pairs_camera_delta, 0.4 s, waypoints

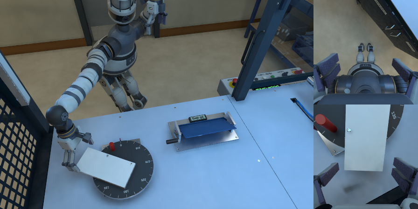R -298 212 838, 16 76 63, -27 65 -71, 120. L -6 -398 1080, 0 67 75, -54 63 -56, 120. Camera 850, 0 -66 -75

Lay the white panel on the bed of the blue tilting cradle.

R: position x=+1 y=+0 z=+6 rotation rx=+1.5 ry=+0.4 rz=-1.0 | L: position x=+0 y=+0 z=+0
